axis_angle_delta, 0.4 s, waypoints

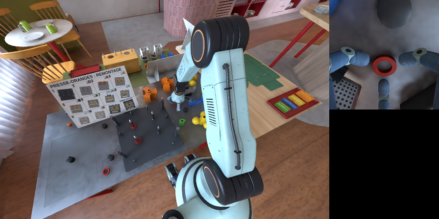R 435 -81 805, 0 0 -100, -19 98 0, 48, tips 0 -32 132, 27 16 132, -28 15 132. Base. Camera 38 183 1489, 49 -21 -85, -38 -92 0

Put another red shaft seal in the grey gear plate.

position: -0.2 0.1 -0.7; gripper: 4.8; thumb: 0.0 0.0 0.0; index: 0.0 0.0 0.0; middle: 0.0 0.0 0.0
base: 0.0 0.0 0.0
